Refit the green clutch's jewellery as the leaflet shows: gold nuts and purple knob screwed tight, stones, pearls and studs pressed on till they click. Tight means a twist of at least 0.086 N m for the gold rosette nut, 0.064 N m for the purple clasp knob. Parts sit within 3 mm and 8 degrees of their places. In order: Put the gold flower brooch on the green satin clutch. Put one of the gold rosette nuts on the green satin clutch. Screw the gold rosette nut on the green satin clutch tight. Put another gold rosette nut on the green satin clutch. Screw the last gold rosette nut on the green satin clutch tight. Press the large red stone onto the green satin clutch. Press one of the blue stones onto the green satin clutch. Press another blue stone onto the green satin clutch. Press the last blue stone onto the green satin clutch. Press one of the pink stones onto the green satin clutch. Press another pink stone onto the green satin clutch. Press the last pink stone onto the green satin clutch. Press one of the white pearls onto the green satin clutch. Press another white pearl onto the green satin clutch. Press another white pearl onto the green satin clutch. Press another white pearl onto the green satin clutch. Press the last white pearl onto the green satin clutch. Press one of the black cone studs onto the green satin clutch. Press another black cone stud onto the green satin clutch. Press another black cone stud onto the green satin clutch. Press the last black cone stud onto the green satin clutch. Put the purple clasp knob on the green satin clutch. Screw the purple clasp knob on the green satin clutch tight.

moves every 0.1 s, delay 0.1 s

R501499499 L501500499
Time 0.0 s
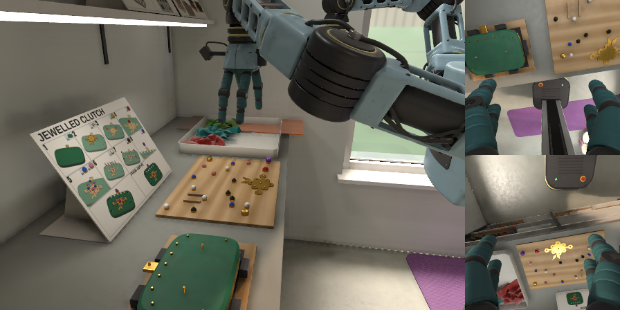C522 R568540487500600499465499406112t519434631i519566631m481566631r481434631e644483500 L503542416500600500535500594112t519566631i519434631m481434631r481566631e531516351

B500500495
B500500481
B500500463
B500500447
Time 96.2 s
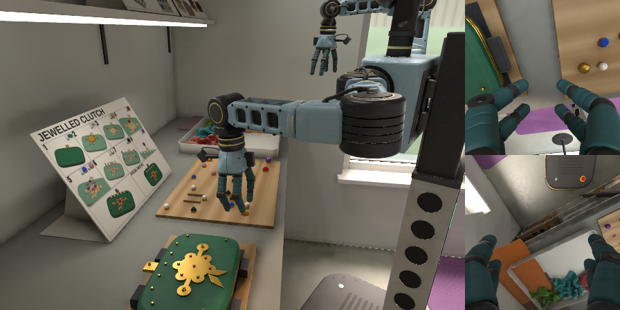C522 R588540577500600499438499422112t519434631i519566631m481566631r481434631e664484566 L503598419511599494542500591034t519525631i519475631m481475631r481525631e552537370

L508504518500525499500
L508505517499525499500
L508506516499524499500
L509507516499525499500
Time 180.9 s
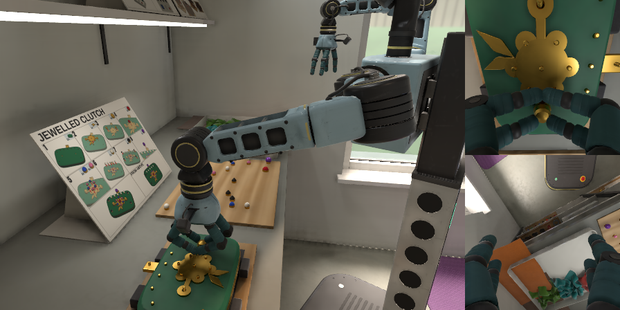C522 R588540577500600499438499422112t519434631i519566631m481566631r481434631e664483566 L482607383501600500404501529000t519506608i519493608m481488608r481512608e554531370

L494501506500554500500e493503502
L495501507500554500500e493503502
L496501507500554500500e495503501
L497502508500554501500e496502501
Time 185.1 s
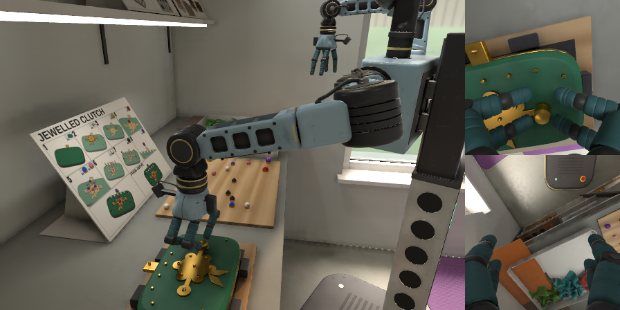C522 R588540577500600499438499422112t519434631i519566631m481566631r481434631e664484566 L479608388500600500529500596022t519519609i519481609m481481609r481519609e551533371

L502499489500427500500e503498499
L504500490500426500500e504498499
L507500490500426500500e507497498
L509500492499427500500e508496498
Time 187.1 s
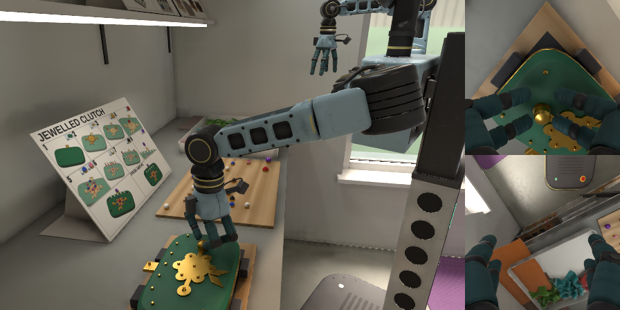C522 R588540577500600499438499422112t519434631i519566631m481566631r481434631e664484566 L487608390500600500560500420022t519519609i519481609m481481609r481519609e557527370

L499499503500477500500
hold
L501499500
hold
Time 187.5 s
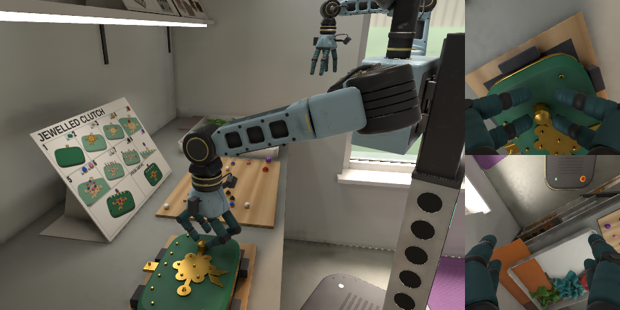C522 R588540577500600499438499422112t519434631i519566631m481566631r481434631e664484566 L486608391500600500579500439022t519519609i519481609m481481609r481519609e556527370

hold
Lt500495500i500505500m500505500r500495500
hold
Lt500495500i500505500m500505500r500495500
Lt500495500i500505500m500505500r500495500
Lt500495500i500505500m500499500r500495500
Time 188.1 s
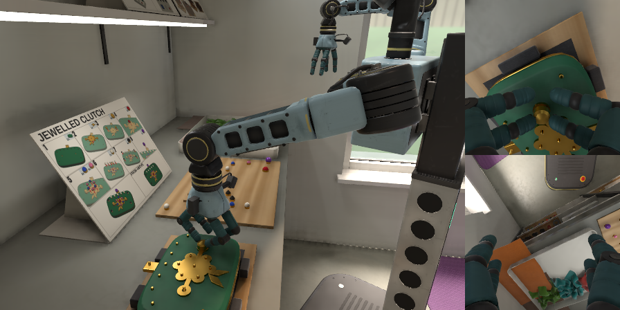C522 R588540577500600499438499422112t519434631i519566631m481566631r481434631e664484566 L486608391500600500579500439013t519515609i519485609m481485609r481515609e556527370

Lt500495500i500505500m500499500r500495500
Lt500495500i500505500r500500499
Lt500495500i500505500r500501499
Lt500496500i500505500
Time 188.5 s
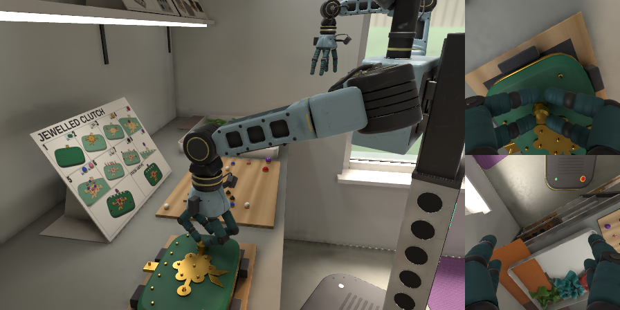C522 R589540577500600499438499422112t519434631i519566631m481566631r481434631e664484566 L486607390500600500579500439001t519508609i519491609m481485609r481512610e556527370

Lt500500499i500501499m500502499r500496499
Lt500500498i500502497m500505498r500494498
hold
Lm500504498
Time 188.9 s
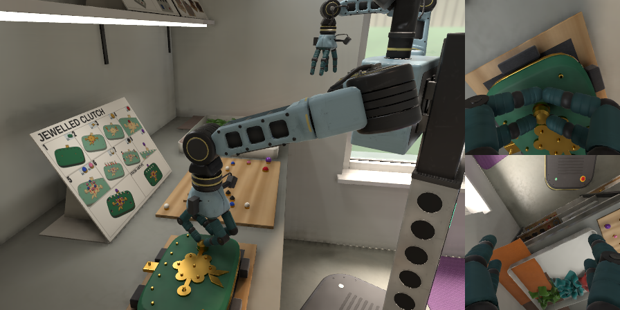C522 R588540577500600499438499422112t519434631i519566631m481566631r481434631e664484566 L486607390500600500579500439000t519507609i519493609m481486609r481512609e556527370

Lr500495497
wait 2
L502500500501509500500
L503500498501519500500
L504500496500533500500
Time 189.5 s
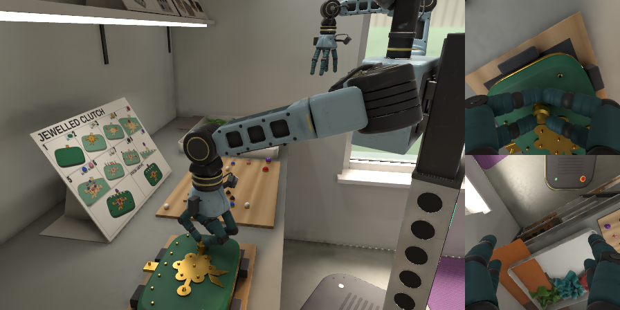C522 R588540577500600499438499422112t519434631i519566631m481566631r481434631e664484566 L486607390500600501577500436000t519507608i519493608m481486609r481511609e556527370

L505500494500544500500
L505500493500552500500e505502498
L504500493500555500500e505503498
L503500492500556500500e504504498
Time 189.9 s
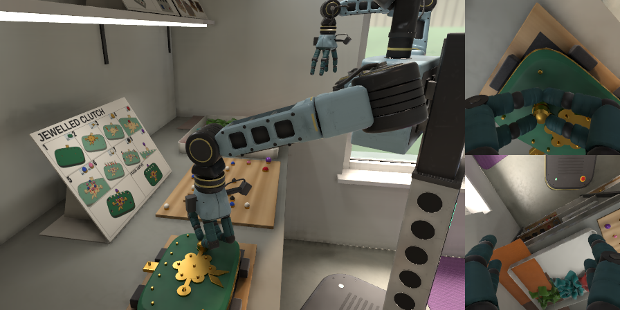C522 R588540577500600499438499422112t519434631i519566631m481566631r481434631e664484566 L488607388500600501539501408000t519507608i519493608m481486609r481511609e557527370

L502500492500556500500e502503499
L500500492499556500500e501503499
L499501493499556500500e499503500
L498501493499556500500e498503500
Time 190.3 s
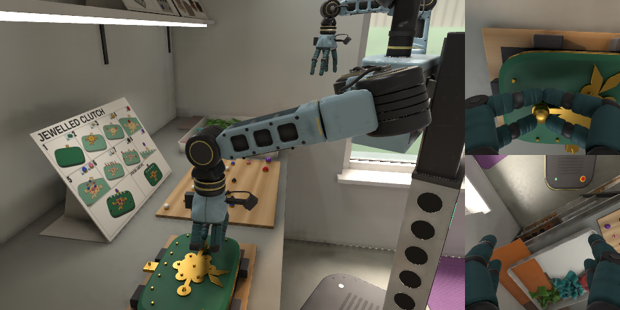C522 R588540577500600499438499422112t519434631i519566631m481566631r481434631e664484566 L488607386500600501477501403000t519507608i519493608m481486609r481511609e559528369

L497501494500556500500e497503500
L496501494500556500500e497503500
L495500495500556500500e495503501
L494500496499556500500e494504501
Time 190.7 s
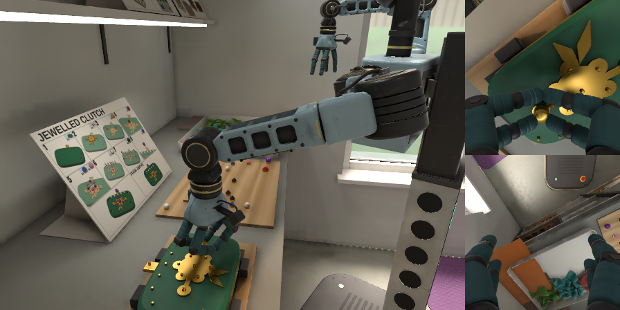C522 R588540577500600499438499422112t519434631i519566631m481566631r481434631e664483566 L486607383500600501424501435000t519507608i519493608m481487608r481512609e558529369

L494500498499556500500e493504501
L494500499499556500500e493504501
L494501501500556500500e493503501
L493501502500557500500e494504501
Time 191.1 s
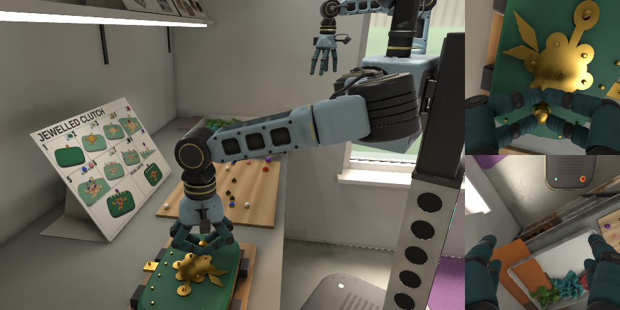C522 R588540577500600499438499422112t519434631i519566631m481566631r481434631e664484566 L483607382501600500400501491000t519507608i519493608m481487608r481512609e556530369

L494501503500555500500
L495500504499548501500
L497500503499538501500
L499500502499524501500
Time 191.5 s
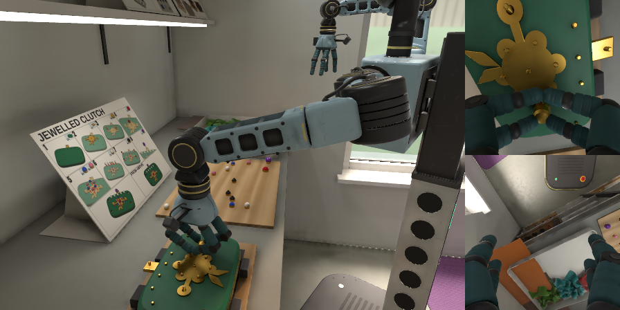C522 R588540577500600499438499422112t519434631i519566631m481566631r481434631e664484566 L481607383501600500412501548000t519507608i519493608m481487608r481512609e553531370

hold
L501501501500504500500
L502501500
hold
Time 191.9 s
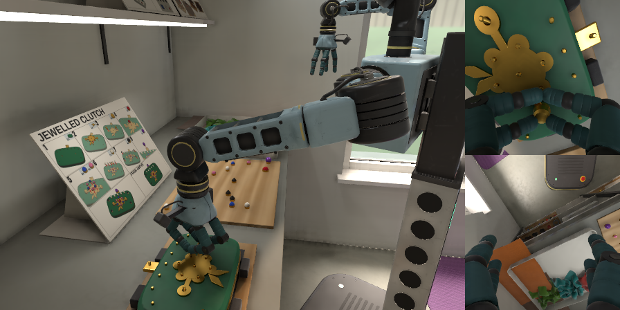C522 R588540577500600499438499422112t519434631i519566631m481566631r481434631e664484566 L480607383500600499421501561000t519507608i519493608m481487608r481512609e553531370

hold
L501501501500506500500
L501501502500515500500
L500501503500527500500e499503500
L499501505500536500500e499504500
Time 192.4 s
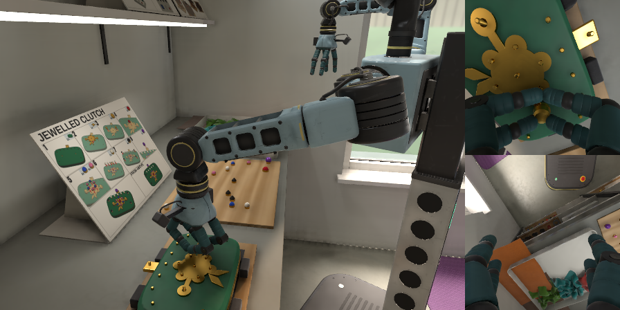C522 R588540577500600499438499422112t519434631i519566631m481566631r481434631e664484566 L480607384500600500425500566000t519507608i519493608m481487608r481512609e552531370

L499500506500542501500
L499500506500545501500
L500500507500546501500
L500500507499546500500
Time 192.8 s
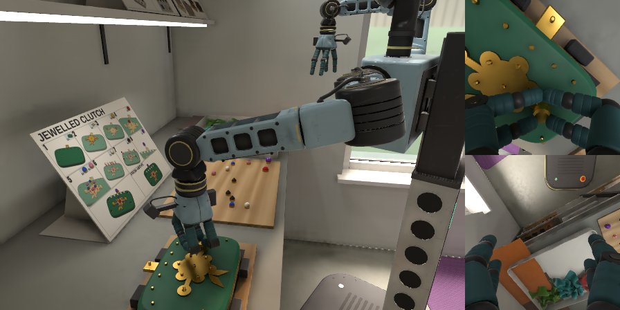C522 R588540577500600499438499422112t519434631i519566631m481566631r481434631e664484566 L479607385500600500459500591000t519507608i519493608m481487608r481512609e552532370

L502500507500545500500e499502500
L502500506500545500500e500503500
L503500506500545501500e502503499
L504501506500546501500e503501499
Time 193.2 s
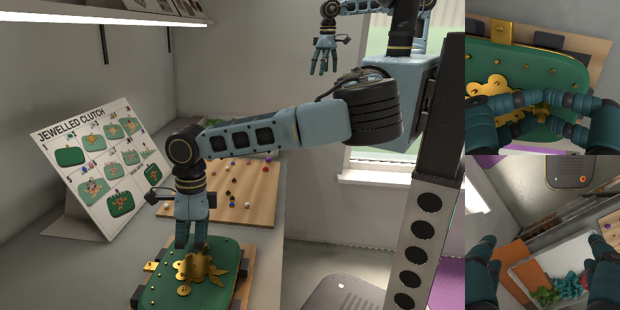C522 R588540578500600499438499422112t519434631i519566631m481566631r481434631e664484566 L479607388500600500509500600000t519507608i519493608m481487608r481511609e551532371

L504501506500546500500e503500499
L505501505500545500500e501500500
L505500504500538500500e503500499
L504500503501530500500
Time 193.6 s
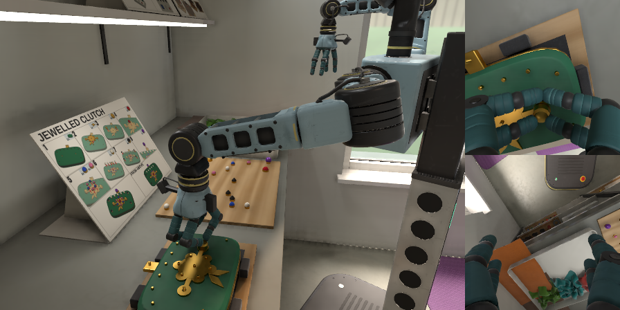C522 R588540578500600499438499422112t519434631i519566631m481566631r481434631e664484566 L480607390499600499557501582000t519507608i519493608m481487608r481511609e551533370

L503500501501519500500
hold
hold
hold
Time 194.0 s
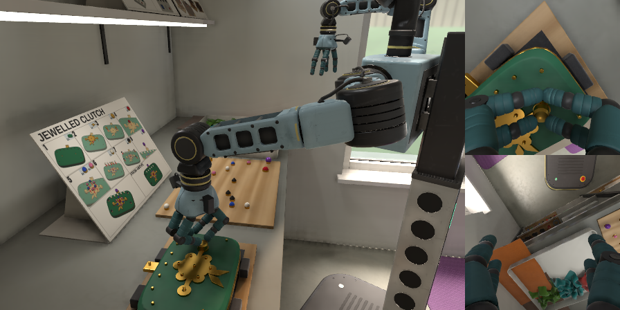C522 R588540577500600499438499422112t519434631i519566631m481566631r481434631e664483566 L481607391499600500577500564000t519507608i519493608m481487608r481511609e552532370

hold
Lr500496498
Lt500503500i500498500m500500499r500500499
Lt500510501i500490501m500495500r500506500
Lt500514501i500486501m500492501r500511500
Lt500512501i500487501m500492501
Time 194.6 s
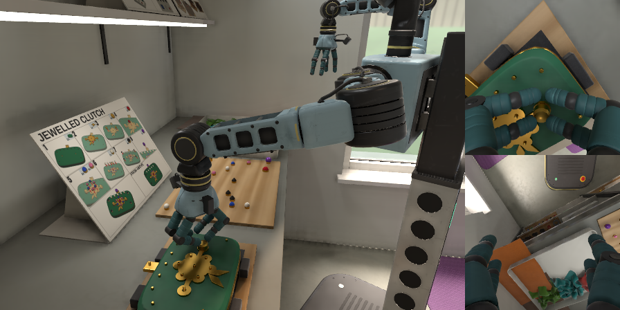C522 R588540577500600499438499422112t519434631i519566631m481566631r481434631e664483566 L481607390499600500577500564008t519513608i519489608m481485608r481513608e552532370

Lr500507501
hold
hold
hold
L501499501503500503500
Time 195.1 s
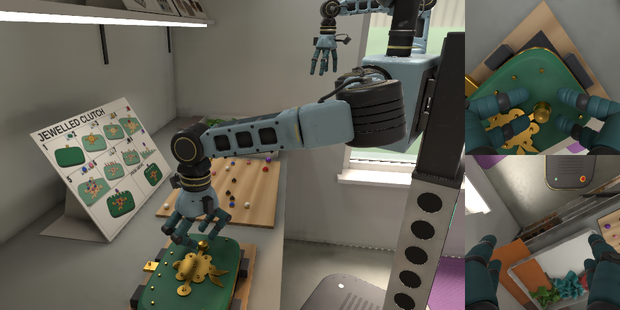C522 R588540577500600499438499422112t519434631i519566631m481566631r481434631e664483566 L481607390499600500577500564028t519522609i519478609m481478609r481522609e552533370

L501499501506500505500
L501500501509500507500
L501501501510500508500
L501502501508500507500
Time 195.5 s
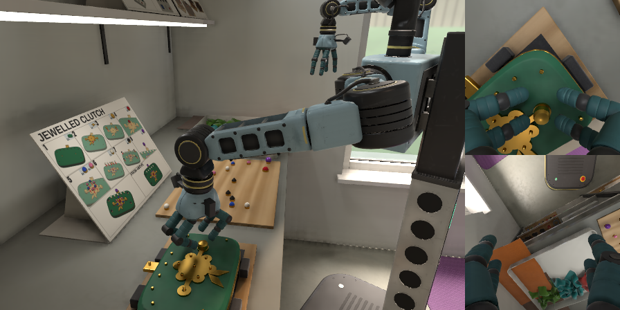C522 R588540577500600499438499422112t519434631i519566631m481566631r481434631e664483566 L480608391494600507577500564028t519522609i519478609m481478609r481522609e554533370

L501503501506500505500
L501503501
L500503500502500502500
hold
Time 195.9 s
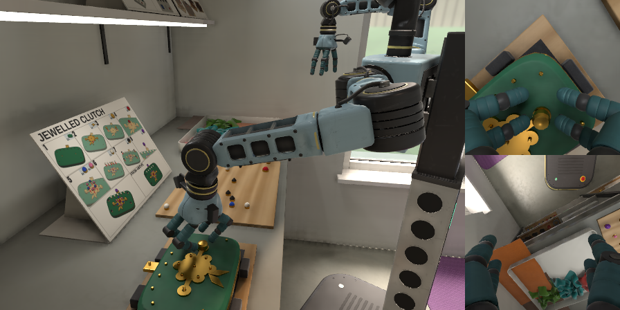C522 R588540577500600499438499422112t519434631i519566631m481566631r481434631e664483566 L480609391489599513577500564028t519522609i519478609m481478609r481522609e558533369

hold
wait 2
Lt500495500i500505500m500505500r500495500
L501500500
Lt500495500i500505500m500505500r500495500
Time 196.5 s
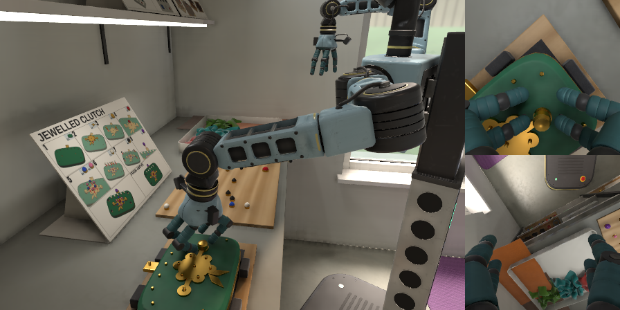C522 R588540577500600499438499422112t519434631i519566631m481566631r481434631e664483566 L480609391488598514577500564026t519521609i519479609m481479609r481521609e558534369

Lt500495500i500505500m500505500r500495500
Lt500495500i500505500m500499500r500497500
L501499501t500495500i500505500m500499500r500500499
Lt500495500i500505500
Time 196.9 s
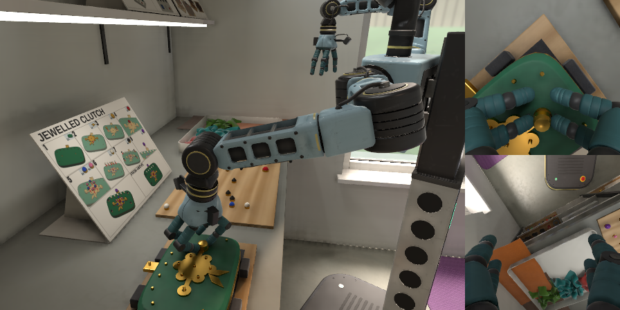C522 R588540577500600499438499422112t519434631i519566631m481566631r481434631e664483566 L480609391488598514577500564013t519514609i519485609m481483609r481517610e558534369

Lt500495500i500505500
Lt500495500i500505500
Lt500495500i500505500
Lt500496500i500505500
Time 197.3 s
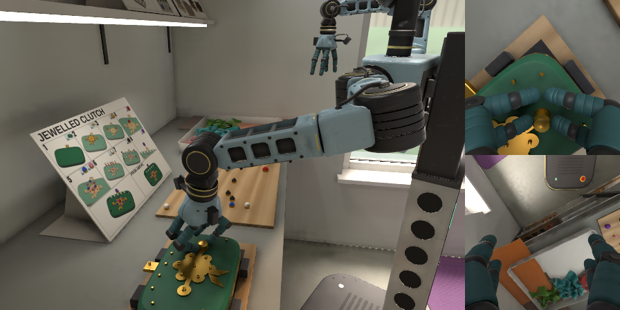C522 R588540577500600499438499422112t519434631i519566631m481566631r481434631e664483566 L480609391488598514577500564001t519508609i519491609m481481609r481517609e558534369

Lt500499499i500502498m500503498r500497499
Lt500498497i500505495m500507496r500493496
Lt500495494i500508492m500511493r500489493
Li500509492m500511493r500489493
hold
L502499500500503500500i500507494
L503499501500509500500
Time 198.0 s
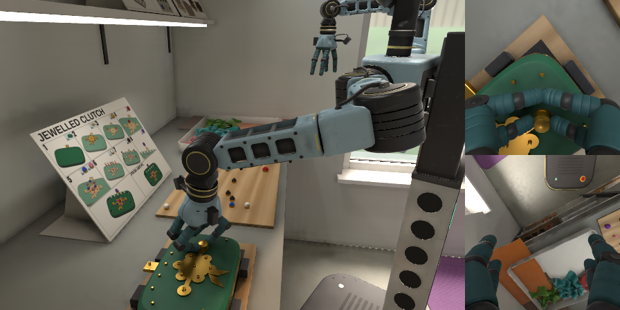C522 R588540577500600499438499422112t519434631i519566631m481566631r481434631e664483566 L480609391488598514577500564000t519505607i519494607m481483608r481515608e558534369

L503499502500514500500
L504499502500517500500
L503499502500515500500e499504500
L503499501500510500500
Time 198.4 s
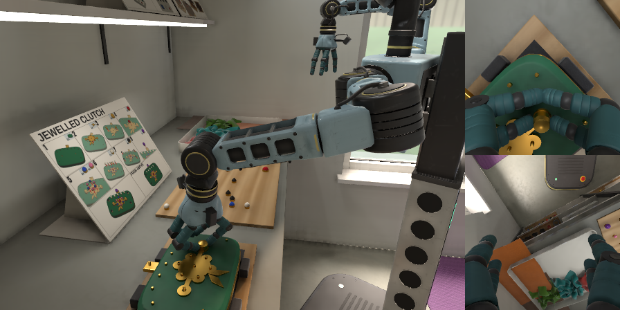C522 R588540577500600499438499422112t519434631i519566631m481566631r481434631e664483566 L481610392490598515584500554000t519505607i519494607m481483608r481515608e558534369

hold
hold
hold
hold
